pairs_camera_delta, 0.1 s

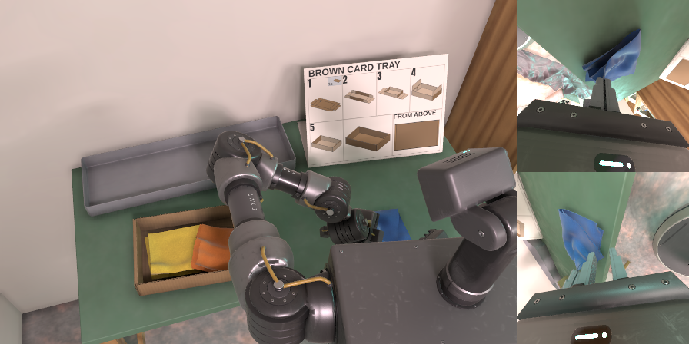R 405 207 1291, -38 12 92, 52 85 11, 24. L 303 171 1297, 50 23 84, 24 -96 12, 2. Base. Camera 1203, -2 -61 -79

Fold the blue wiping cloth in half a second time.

R: position x=+1 y=+0 z=+0 rotation rx=+0.3 ry=-0.3 rz=+0.2 | L: position x=+1 y=+0 z=+0 grip=-2
